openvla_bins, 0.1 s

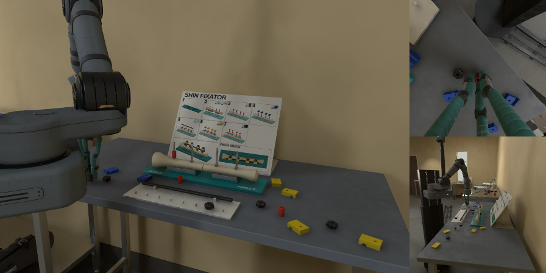R -378 128 1035, -2 97 26, -39 23 -89, 14. Base. Camera 1273, 2 -97 -26

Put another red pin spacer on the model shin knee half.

133 114 125 128 128 128 17 128 128 128
